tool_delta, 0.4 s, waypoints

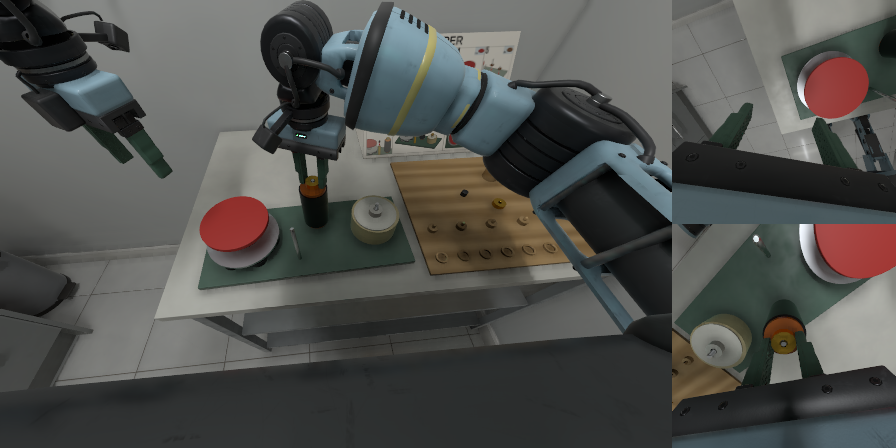R -44 300 323, -1 100 0, -95 -1 32, 29. L -303 226 282, 0 100 0, 92 0 -40, 76. Base. Head -5 54. Camera 449, 0 81 58, 100 0 0

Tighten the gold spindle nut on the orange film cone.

R499498501500500582498 L500500500 B500500500
